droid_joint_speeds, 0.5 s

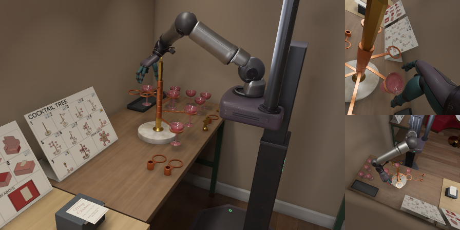R joints -15 60 -59 81 88 84 -119, 612 -67 276, 1 0 -100, 51 86 0, 95, tips 15 -8 124, 24 102 126, 7 102 125, -10 41 66, -21 39 60. Torso joints 782. Base. Camera -151 1326 775, 37 -84 -41, -90 -42 6

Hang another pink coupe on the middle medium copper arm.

[0.31, 0.00, -0.08, 0.02, -0.05, 0.19, -0.17, 0.01, 0.000, 0.000, 0.000, 0.000, 0.000, 0.000, 0.000, 0.000, 0.000, 0.000, 0.000, 0.000, 0.000, 0.000, 0.000, -0.002, 0.000, 0.000, 0.000]
